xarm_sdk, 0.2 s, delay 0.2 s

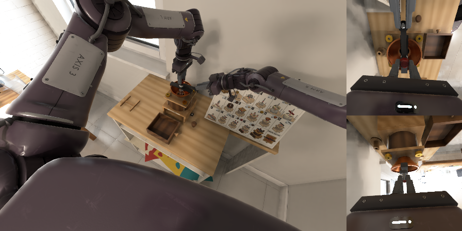R 623 65 258, 15 81 -57, -98 18 0, 10. L 639 164 260, 0 0 -100, -96 27 0, 24. Base. Head 20 56. Camera 126 24 713, 52 19 -83, 34 -94 0
right.set_servo_cartesian([623.0, 65.3, 258.1, 179.7, 55.3, -100.6])
right.set_gripper_position(77)
left.set_servo_cartesian([639.2, 164.0, 260.2, -179.9, 0.3, -105.6])
left.set_gripper_position(189)
base.move(0.0, 0.0, 0.0)
head.move(19.9, 56.0)

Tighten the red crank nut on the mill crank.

right.set_servo_cartesian([623.2, 65.3, 258.1, 179.8, 55.3, -100.5])
right.set_gripper_position(76)
left.set_servo_cartesian([639.1, 164.6, 260.6, -179.9, 0.4, -105.7])
left.set_gripper_position(305)
base.move(0.0, 0.1, 0.0)
